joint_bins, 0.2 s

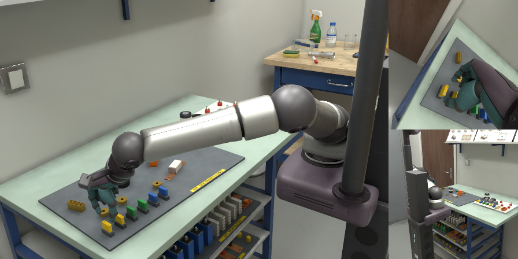R joints -93 63 -60 63 20 55 58, 418 548 71, 0 0 -100, 100 -8 0, 24, tips 15 20 124, 15 74 125, 7 44 74, -10 40 66, -21 39 60. Torso joints 657. Base. Camera -256 1037 654, 56 -72 -41, -80 -60 -4

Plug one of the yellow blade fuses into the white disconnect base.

128 131 129 128 129 125 130 63 128 128 128 128 128 128 128 128 128 128 128 128 128 128 128 128 128 128 128
